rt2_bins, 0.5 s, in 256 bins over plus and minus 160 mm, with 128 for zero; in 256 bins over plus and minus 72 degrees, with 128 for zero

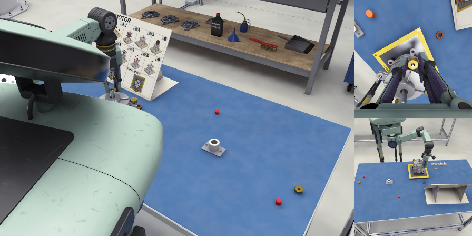R 702 198 159, 0 0 -100, 70 -71 0, 24. Base. Camera -195 -334 796, 76 24 -61, 30 -95 0

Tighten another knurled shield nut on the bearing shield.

0 128 128 128 128 128 127 172 128 128 128
